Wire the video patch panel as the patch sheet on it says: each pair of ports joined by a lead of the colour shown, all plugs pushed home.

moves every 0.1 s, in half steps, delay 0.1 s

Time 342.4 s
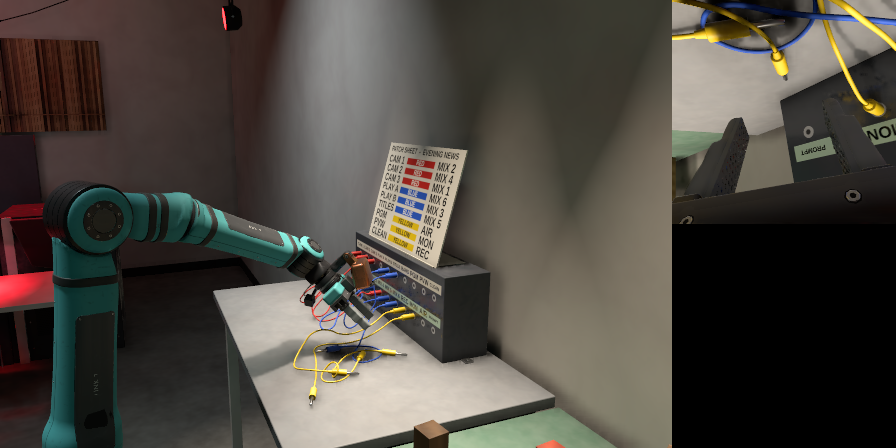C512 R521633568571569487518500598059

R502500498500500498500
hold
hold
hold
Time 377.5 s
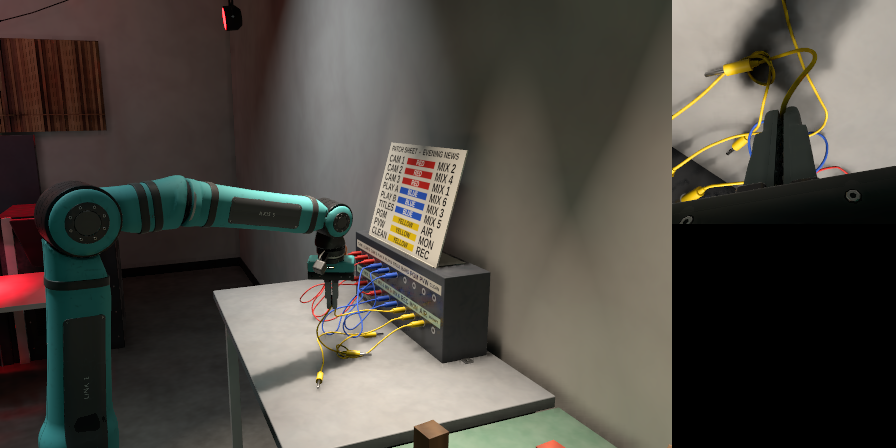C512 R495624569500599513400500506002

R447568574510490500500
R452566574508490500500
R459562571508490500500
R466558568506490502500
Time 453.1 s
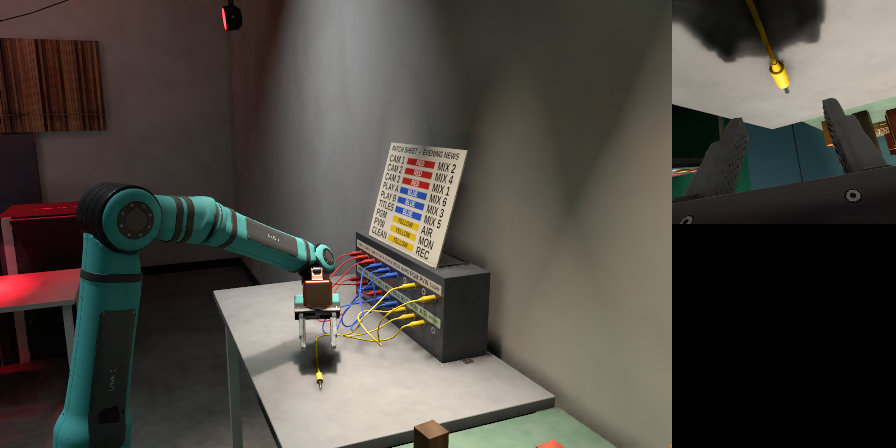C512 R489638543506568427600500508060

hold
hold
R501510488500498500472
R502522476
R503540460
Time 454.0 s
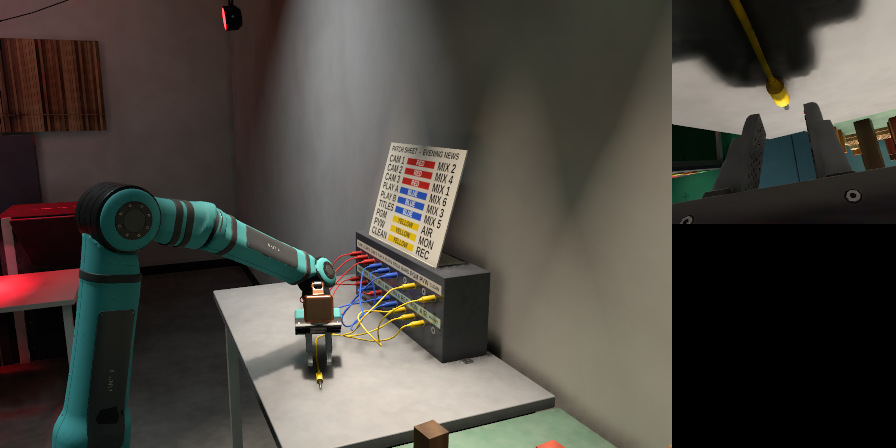C512 R490647536506568427600500509032

R499526490
R499514492
hold
hold
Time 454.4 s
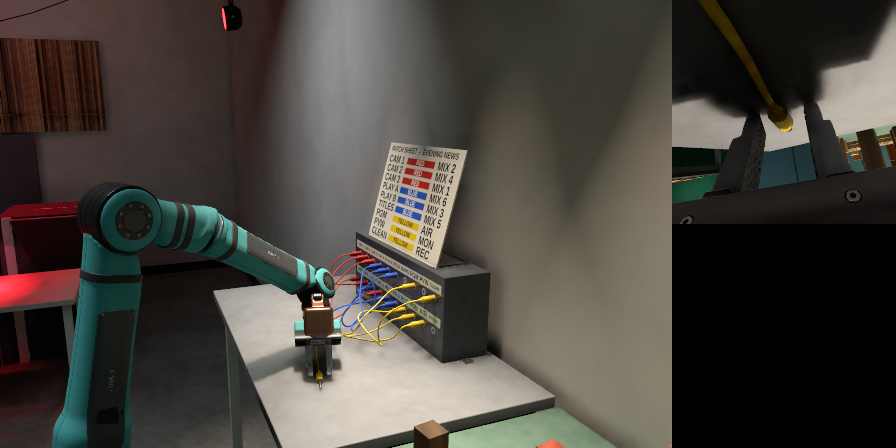C512 R490652534507568427600500510032

hold
R498498500500500500468
hold
hold
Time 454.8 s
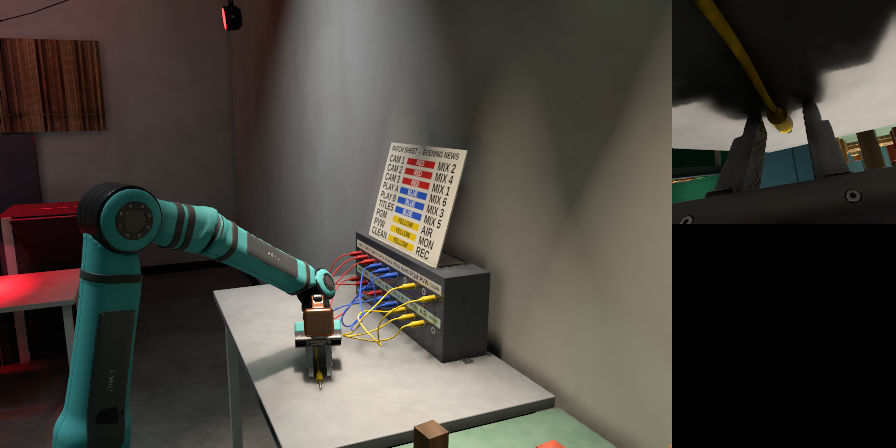C512 R490652534507568427600500510019

hold
hold
hold
R500488498500498500500
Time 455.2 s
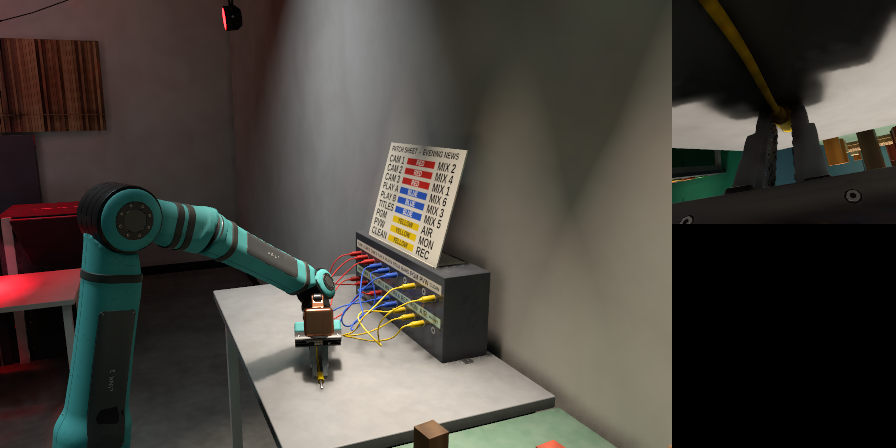C512 R490652534507568427600500510013

R500476498500494500500
R502458498500488500500
R504442500500482500500
R511428507500470500500
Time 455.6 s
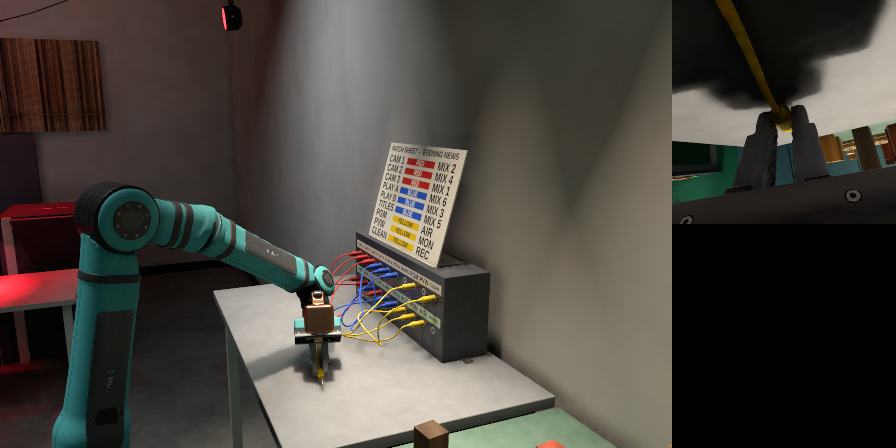C512 R490649534509568427599500513013

R520422515500456500500
R530422524500440500500
R537426533502428501500
R543430539503420499500
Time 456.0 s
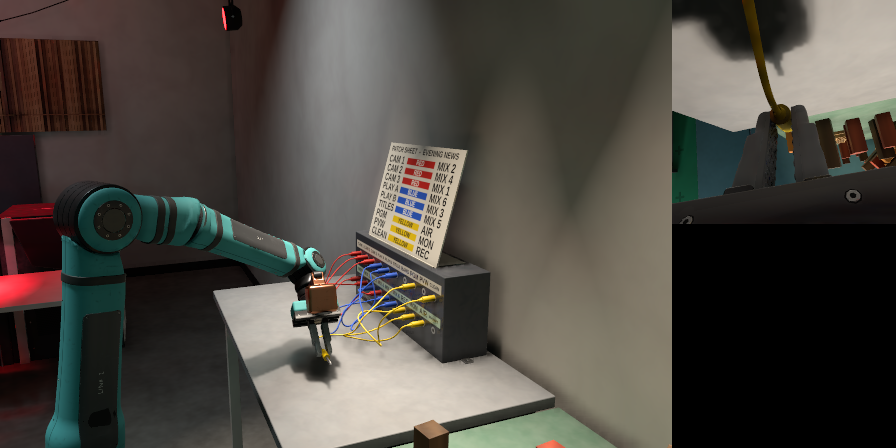C512 R494637537525568431594501535013

R543434544503416499500
R544434546501414498500
R542434549501412498500
R543434550501412499500
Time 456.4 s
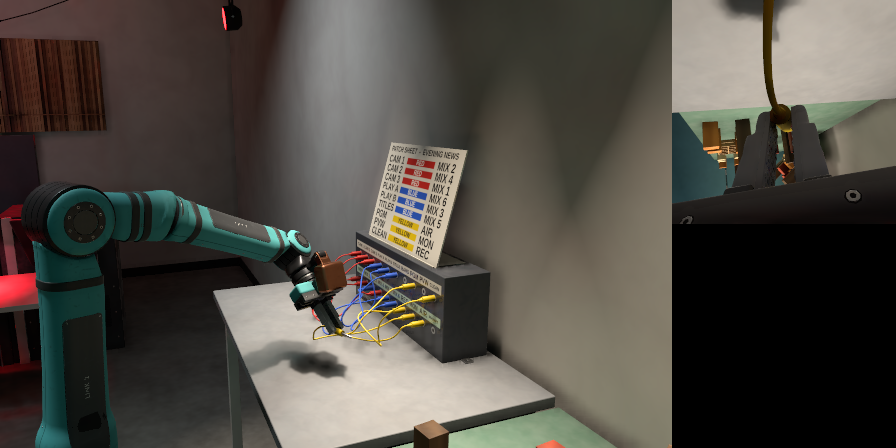C512 R501626544553569451568501574013

R544436552503412500500
R557444556502414499500
R570452561502416499500
R590466567503420497500
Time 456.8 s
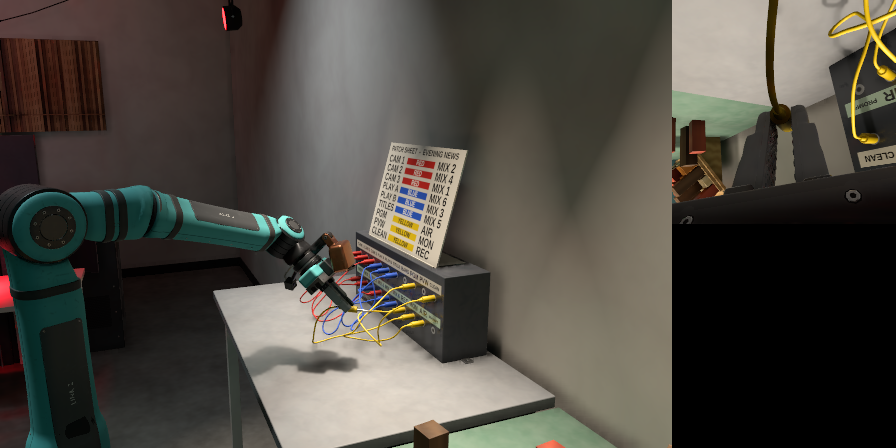C512 R509616553569570483523501597013

R604478569504426498500
R610492565504438496500
R606502558502450496500
R589510545503466496500
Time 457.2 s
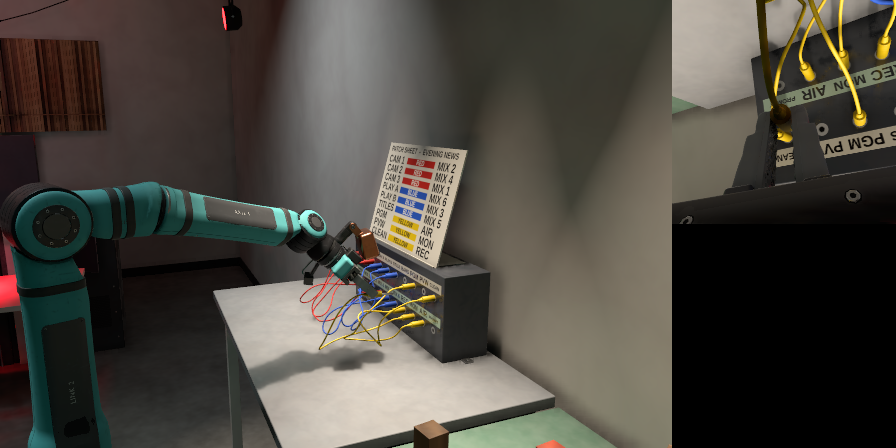C512 R525612565570570514480501598013

R570516532502480499500
R549514518
R530510511
R516506504
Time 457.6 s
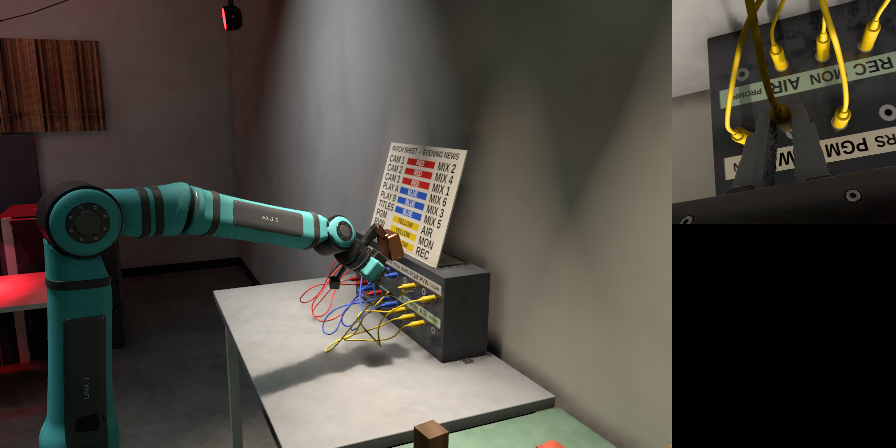C512 R539614571568569525465500594013

hold
hold
hold
hold
hold
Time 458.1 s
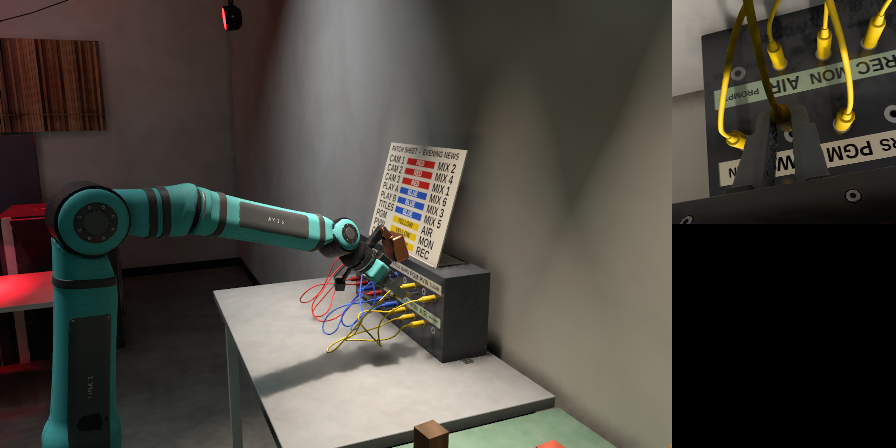C512 R541616572568569526465500594013

R499496497
R500496496
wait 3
R507496503501500496500
R517496506
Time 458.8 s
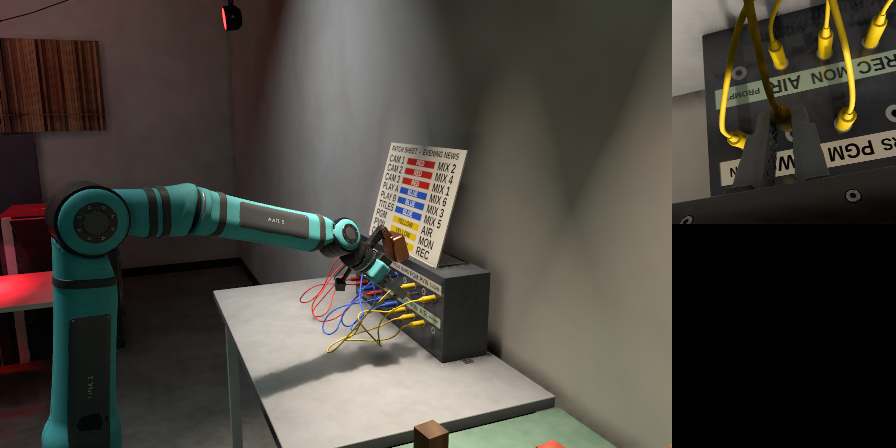C512 R541616572568569526465500594013

R524496509501498496500
R528496511
R530496511
R532496510
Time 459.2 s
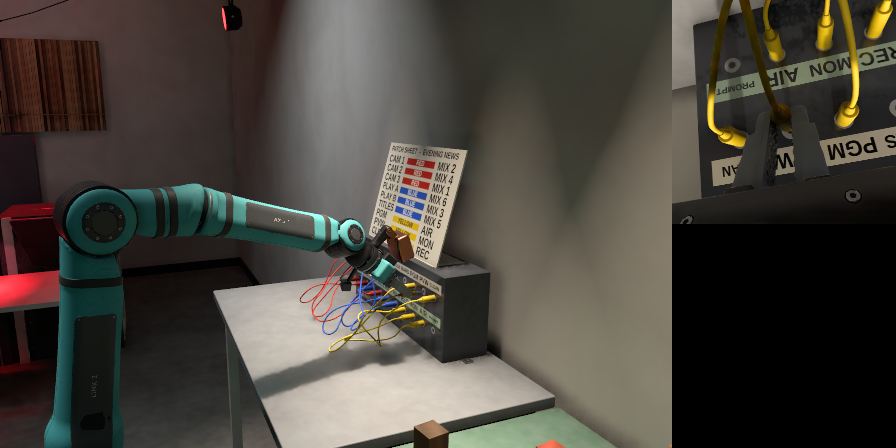C512 R545615573569567526464500593013

R534496513501500498500
R534496513
R528496511
R524498509
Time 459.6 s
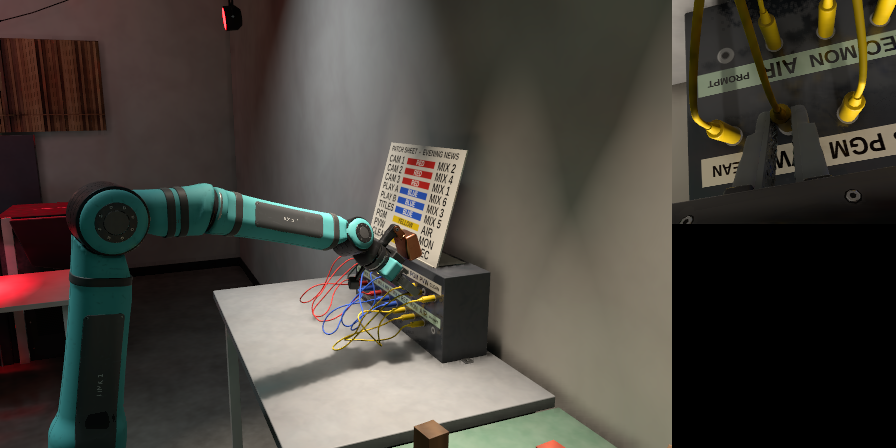C512 R550615575569568526464500593013

R515498506
R509496504
R504496501
R496498499
hold
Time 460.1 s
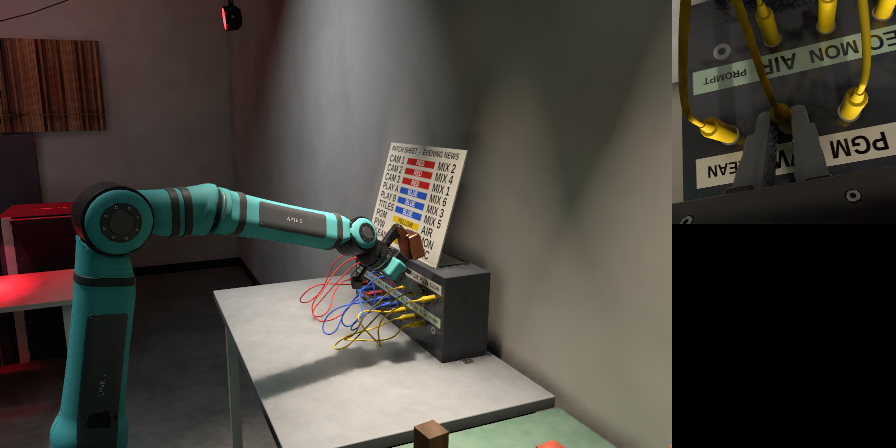C512 R551615576569568526465500593013

hold
R496496499
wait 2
R496496499500500500510
R498496499
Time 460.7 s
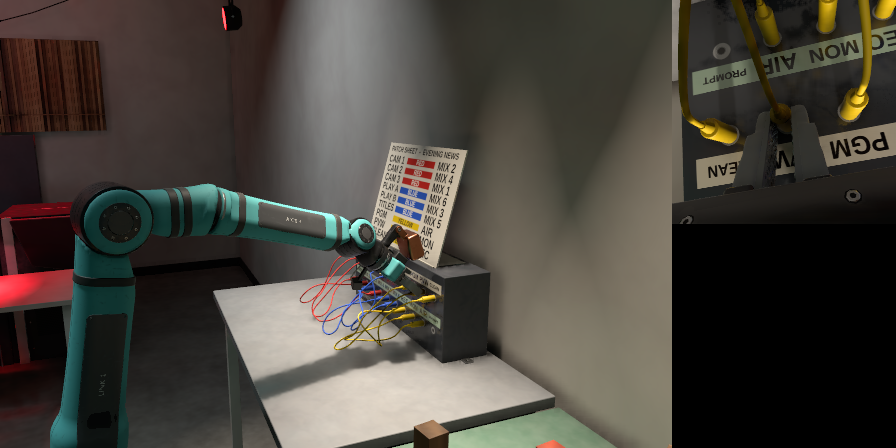C512 R551615576569567526464500593013

R498496499500498500512
R499494497
R491490495500500500504
R480480490
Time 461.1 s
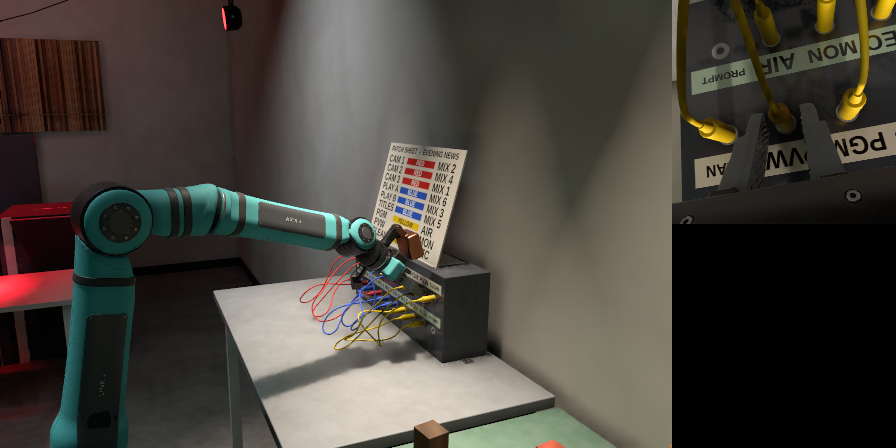C512 R551615576569567526464501593026

R461468489501500498508
R440456490
R413452497503500497518
R392452503503500497500
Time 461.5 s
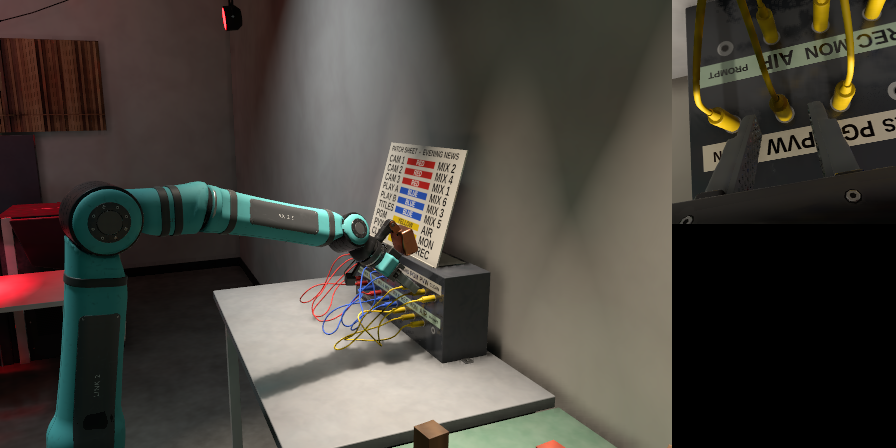C512 R546611575570567526464501593038

R374456509502500494522
R365460517503500493500
R359464521503500493521
R357466522503500493500
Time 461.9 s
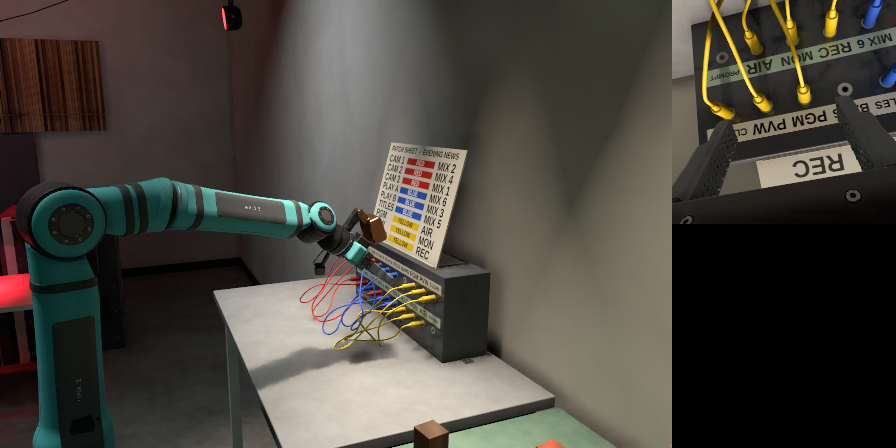C512 R526604576572564527464500593079

R355466522503500493510
R355466522503500493500
R357466523505500493500
R357468523504500495500
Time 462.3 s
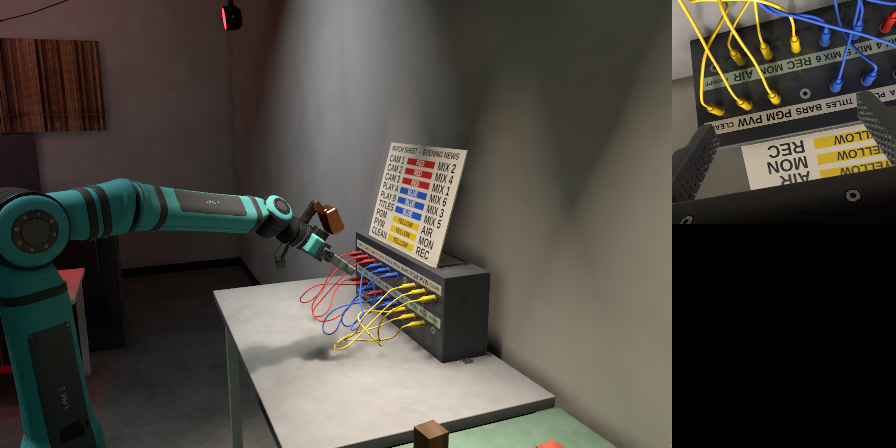C512 R502598580575560528465501593109

R356466525504500495500
R354466524502498494500
R361468523503498493500
R375470519
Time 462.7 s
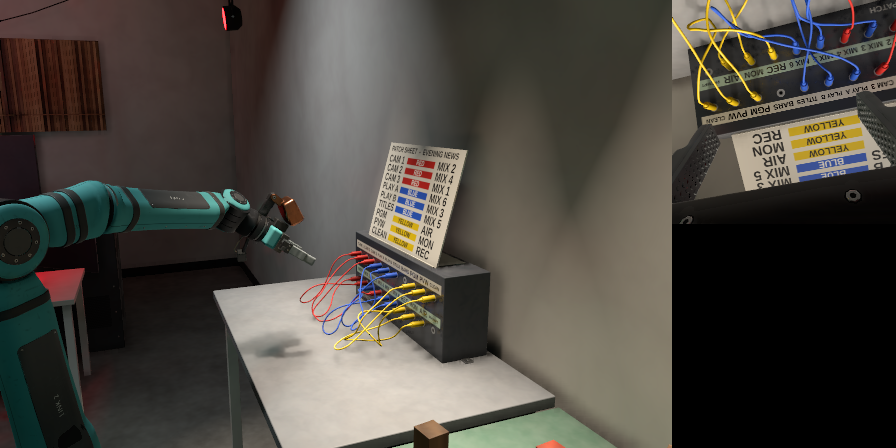C512 R477593585577556529465500594109

R399476517501500496500
R425482512501500498500
R452488507501500498500
hold
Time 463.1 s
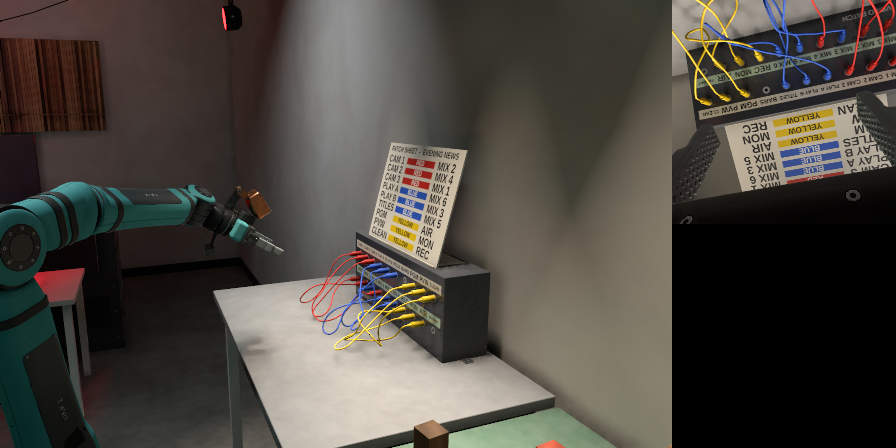C512 R459589588579553530465500593109

R491496501
hold
hold
hold
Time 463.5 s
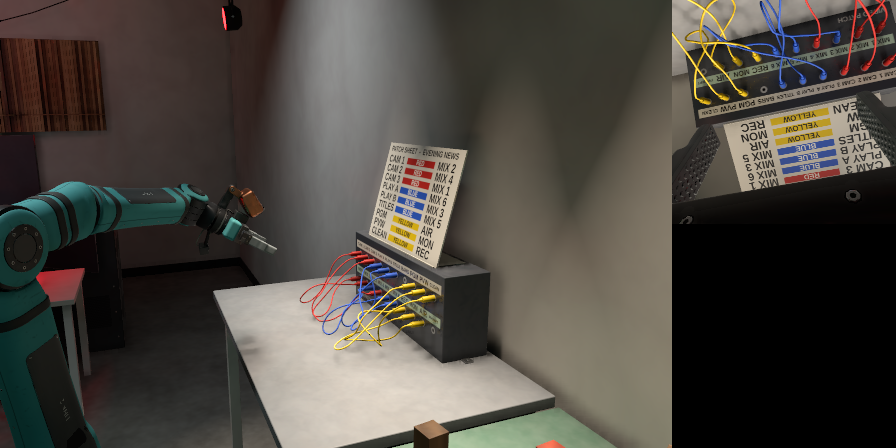C512 R456588588579553530464500593109

hold
hold
hold
hold
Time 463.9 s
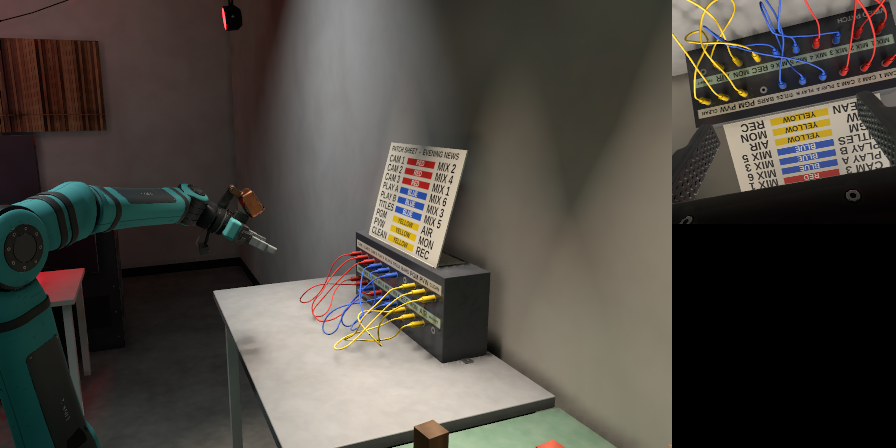C512 R456588588579553530464500593109

hold
hold
hold
hold
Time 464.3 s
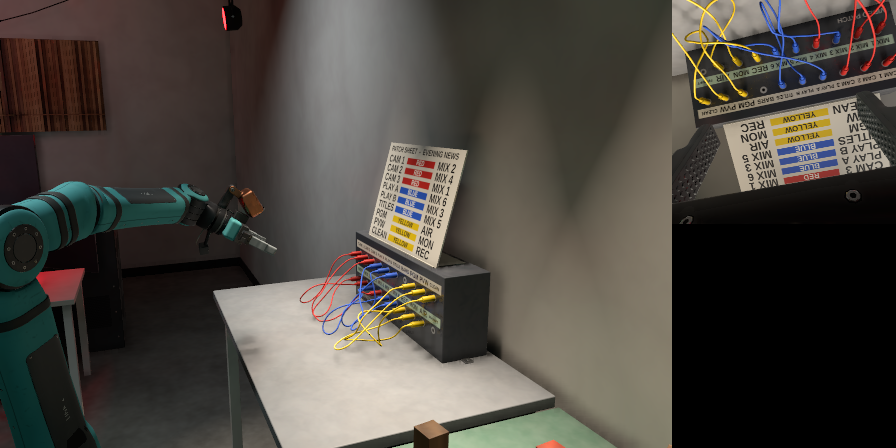C512 R456588588579553530464500593109

done
